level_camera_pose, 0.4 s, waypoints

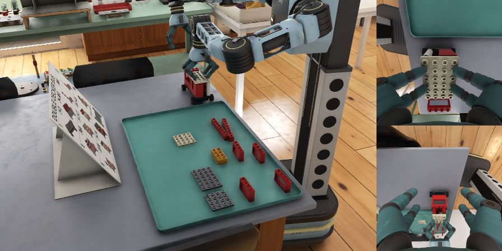R -46 591 1661, 11 94 -33, 95 0 31, 80, tips 19 -48 131, 19 48 131, -19 48 131, -19 -48 131. L 28 651 1429, -2 100 1, -95 -2 -30, 41, tips 19 29 113, 19 -28 112, -19 -28 113, -19 29 113. Base. Camera 1510, -2 52 85, 100 3 0
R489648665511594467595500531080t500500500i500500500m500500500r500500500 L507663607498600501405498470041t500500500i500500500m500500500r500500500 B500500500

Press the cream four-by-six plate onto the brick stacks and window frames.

R488648665511594467595499531080 L507664607499600501405499470026t500495499i500507499m500507498r500492498
